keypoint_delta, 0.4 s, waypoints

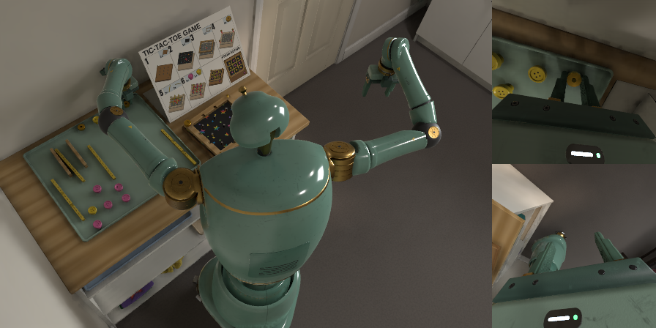R 538 1183 1056, 0 100 0, 100 0 6, 75. L -404 1365 1114, -7 99 8, 73 0 69, 25. Base. Camera 1386, 5 85 53, 100 -5 0

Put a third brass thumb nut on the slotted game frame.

R500500500501501500501501500 L500475495496500497504500503 B500500500
